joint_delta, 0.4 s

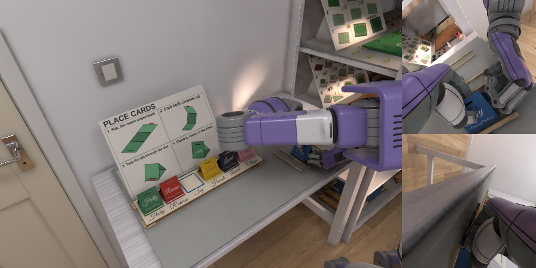R joints 61 27 -84 115 11 -23 -54, 359 159 820, 76 54 -36, -60 80 -8, 0, tips 22 44 81, 17 50 125, 6 44 74, -10 40 66. L joints 94 72 -89 128 76 -44 -9, 382 168 854, -2 4 -100, -44 89 5, 22, tips 16 -30 123, 20 -66 124, 4 -67 124, -12 -66 122. Torso joints 412. Base. Camera -381 595 1531, 81 -4 -58, -11 -99 -9

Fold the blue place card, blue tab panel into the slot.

R500498498496501499500500t500500500i499509502m500500501r500500500 L500500500499502500498497t499500500i500503500m500503500r500504500 B500500500
